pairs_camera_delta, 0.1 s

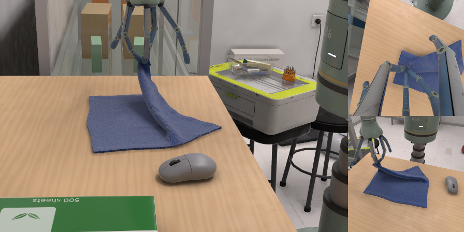R -75 -146 1278, -3 92 38, -44 33 -84, 3, tips 0 -6 192, 103 -33 189, 5 7 192, -5 7 191, -115 -37 184. Camera 470, 4 -92 -38

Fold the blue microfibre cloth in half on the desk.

position x=-39 y=+28 z=+8 rotation rx=-0.4 ry=+6.5 rz=+3.1 grip=-1 thumb thumb_x=+0 thumb_y=+18 thumb_z=-8 index index_x=+0 index_y=+0 index_z=+0 middle middle_x=-9 middle_y=-13 middle_z=-7 ring ring_x=+7 ring_y=-11 ring_z=-5 little little_x=-3 little_y=-1 little_z=-3
